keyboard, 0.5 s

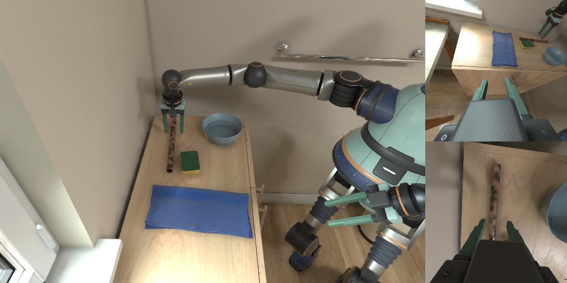R -126 697 846, -4 100 8, 100 4 2, 48. L 311 579 398, -71 67 23, 3 -29 96, 38. Camera 768, 2 66 75, 100 -3 0

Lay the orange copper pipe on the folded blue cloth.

R> a7 f15 s6 k3 q1 j3 x6
